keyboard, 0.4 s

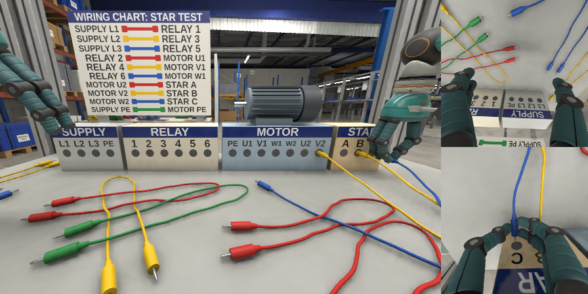R 426 121 379, 1 100 6, -100 1 0, 7, tips 0 -12 145, 12 12 146, -12 12 146. L -309 24 229, 0 98 20, -100 1 -1, 126, tips 0 75 145, 12 -74 147, -12 -74 147. Base. Head 0 15. Camera 183, 0 26 97, 100 0 0

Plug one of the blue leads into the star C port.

R> a2 r3 w7 q1 x7 thumb 0 3 -1 index 0 -3 -1 middle 0 -3 -2
